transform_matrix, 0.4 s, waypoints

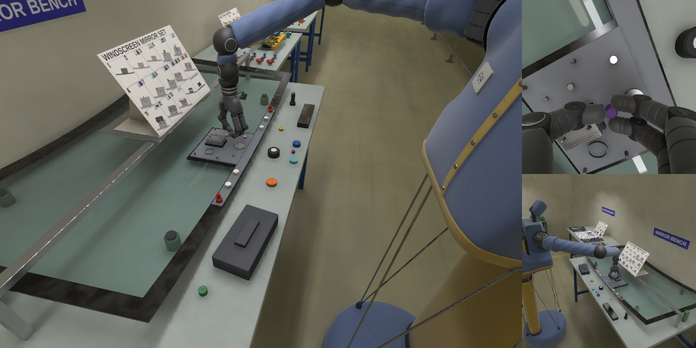R 781 -433 85, 0 0 -100, -83 56 1, 3, tips 0 -15 158, 15 11 160, -15 10 160. Base. Camera 444 540 701, 17 -76 -63, -98 -22 0
matrix: -0.556 -0.831 -0.004 0.781 -0.831 0.556 0.005 -0.433 -0.002 0.006 -1.000 0.085; gripper: 0.003; thumb: 0.000 -0.015 0.158; index: 0.015 0.011 0.160; middle: -0.015 0.010 0.160
base: 0.000 0.000 0.000

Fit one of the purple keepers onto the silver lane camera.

matrix: -0.552 -0.834 0.003 0.830 -0.834 0.552 0.003 -0.415 -0.004 -0.001 -1.000 0.083; gripper: 0.000; thumb: 0.000 -0.014 0.157; index: 0.015 0.009 0.159; middle: -0.015 0.008 0.159
